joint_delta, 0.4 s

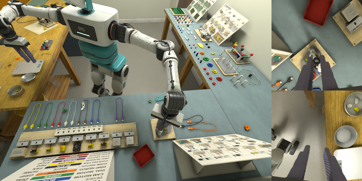R joints 109 70 -96 116 -79 98 28, 388 -323 197, 0 0 -100, 32 -95 1, 34. L joints 113 74 -115 56 97 -91 -19, 423 653 150, 0 0 -100, 0 -100 0, 16. Torso joints 368. Base. Camera 691 617 782, -54 -23 -81, -43 90 2

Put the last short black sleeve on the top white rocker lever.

L500509501512496503505484
